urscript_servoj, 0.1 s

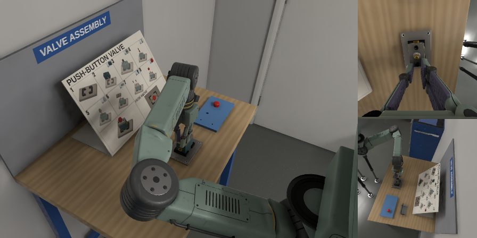R joints -33 110 80 110 68 92 17, 629 -191 944, 0 1 -100, -99 10 0, 17. Torso joints 616. Base. Camera 340 411 1628, 33 -67 -67, -88 -47 3
servoj([-0.5750, 1.9198, 1.4008, 1.9145, 1.1874, 1.6109, 0.2964])
rq_move(219)
set_torso([0.616])
set_base([0.000, 0.000, 0.0000])

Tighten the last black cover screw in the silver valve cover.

servoj([-0.5680, 1.8723, 1.3656, 1.9119, 1.2153, 1.6571, 0.3782])
rq_move(255)
set_torso([0.615])
set_base([0.000, 0.000, 0.0001])
